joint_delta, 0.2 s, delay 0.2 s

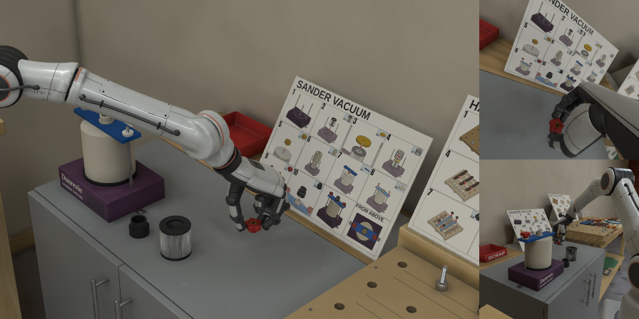R joints 56 38 74 12 43 -48, 538 -586 66, -1 2 -100, 84 -55 -2, 33, tips 21 35 176, 34 88 178, 8 90 177, -15 60 82, -31 59 74. Torso joints 402. Base. Camera -686 -1413 1114, 70 50 -51, 59 -81 1

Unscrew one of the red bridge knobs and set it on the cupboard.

R500543488504437547485t501507499i499496499m500497499r500500500l501500499 B500500500
